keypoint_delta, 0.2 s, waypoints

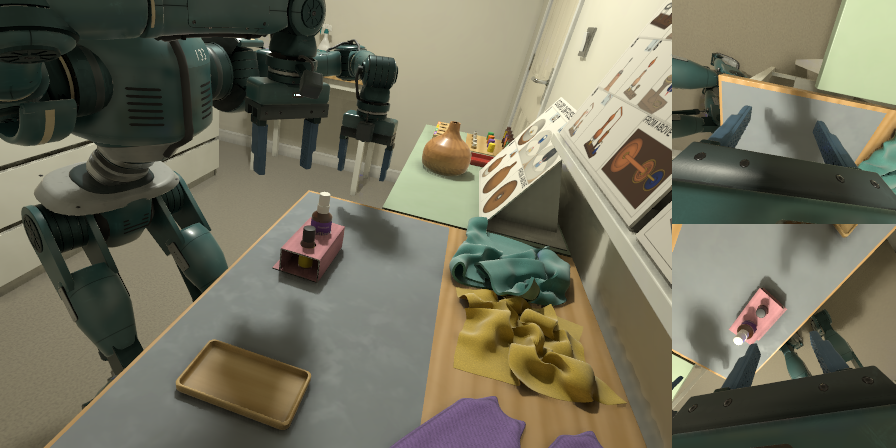R -50 225 601, 0 100 0, -81 0 -59, 70. L 102 320 875, 0 100 0, 94 0 -33, 87. Base. Camera 412, 6 47 88, 99 -14 0

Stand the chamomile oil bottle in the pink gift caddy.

R498497500500501500500500500 L500500500
